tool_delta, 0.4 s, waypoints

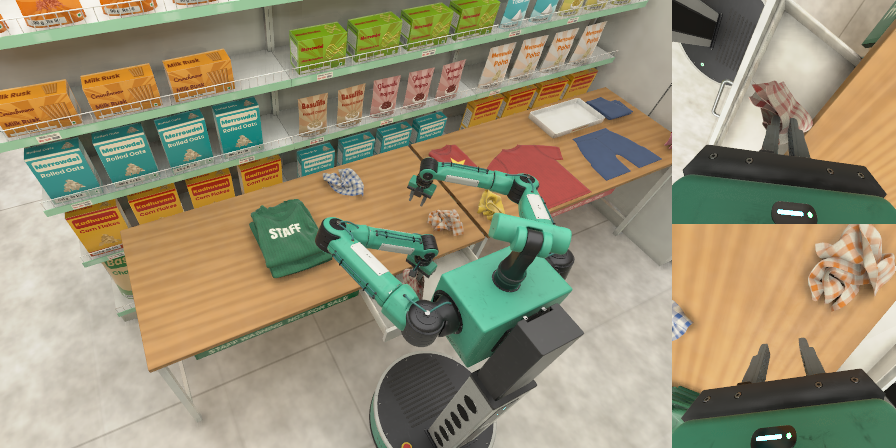R 416 1395 1283, -4 100 8, 87 7 -49, 43. L 385 1451 927, 1 100 4, -72 -2 69, 13. Base. Camera 2359, 3 77 63, 100 -4 0

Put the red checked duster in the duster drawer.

R500500500500500500500 L492500503509495474487 B500500500
